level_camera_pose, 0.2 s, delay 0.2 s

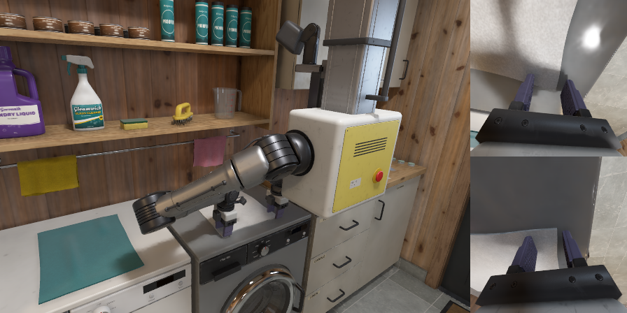R 203 627 1119, -5 100 7, 56 9 -82, 46. L -24 627 972, -5 100 8, 56 9 -83, 48. Base. Camera 653, 1 31 95, 100 -4 0
R551657530495600507556509418046 L494657493495600508556509417048 B500500500

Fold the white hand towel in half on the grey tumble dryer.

R551659530495600507556509418046 L494659493495600508556509418048
